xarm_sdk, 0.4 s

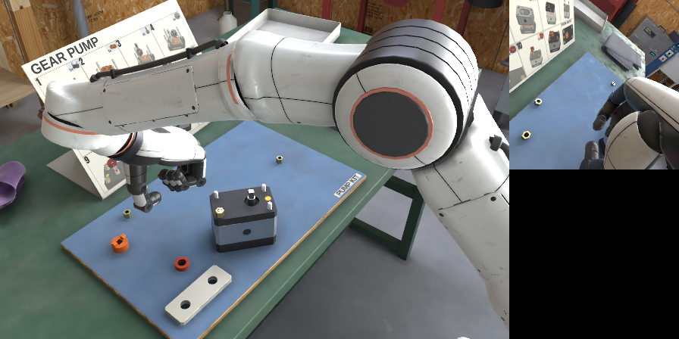R 703 -38 101, 0 0 -100, -2 -100 0, 9, tips 24 45 155, 25 89 157, 9 62 105, -14 57 93, -31 55 84. Base. Camera 199 396 708, 44 -62 -64, -82 -58 0
arm.set_servo_cartesian([702.8, -37.8, 101.1, -179.7, 0.2, -1.4])
arm.set_gripper_position(58)
arm.move_thumb(24.2, 44.7, 154.7)
arm.move_index(24.8, 89.1, 156.6)
arm.move_middle(8.9, 61.5, 105.2)
arm.move_ring(-13.8, 57.5, 93.3)
arm.move_little(-30.5, 55.0, 84.1)
base.move(0.0, 0.0, 0.0)

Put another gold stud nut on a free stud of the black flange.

arm.set_servo_cartesian([716.5, -36.0, 96.2, -179.7, -0.3, 16.1])
arm.set_gripper_position(60)
arm.move_thumb(23.6, 45.2, 154.9)
arm.move_index(24.7, 88.9, 156.8)
arm.move_middle(9.3, 62.3, 105.2)
arm.move_ring(-13.8, 57.6, 93.4)
arm.move_little(-30.3, 55.0, 84.2)
base.move(-0.1, 0.0, 0.0)
